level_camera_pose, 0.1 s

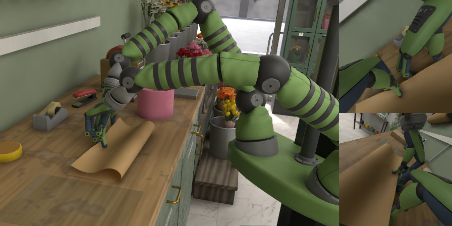R -185 512 1071, -3 100 0, -29 -1 -96, 82, tips 15 -9 143, 23 87 144, 6 89 144. L -192 499 962, 0 100 0, 98 0 -22, 0, tips 16 -29 146, 15 -43 144, 6 -36 76. Camera 1426, 2 37 93, 100 -6 0
R454628518497600500471499404082t500500500i500500500m500500500 L452625491500600500598500478000t500500500i500500500m500500500

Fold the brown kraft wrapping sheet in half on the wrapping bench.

R454629518497600500471499404080t500501501i501500500 L452627491t499487499i502514493m501500497
